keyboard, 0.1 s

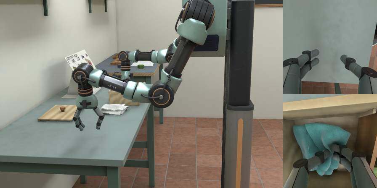R -105 520 2089, -1 99 -11, 14 11 98, 1, tips 0 -8 142, 12 10 145, -12 10 145. L -226 478 1394, 3 98 17, 99 -1 -12, 50, tips 0 34 146, 12 -33 147, -12 -33 147. Base. Camera 563, -1 24 97, 100 2 0

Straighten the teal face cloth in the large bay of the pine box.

R> x1 L> x1
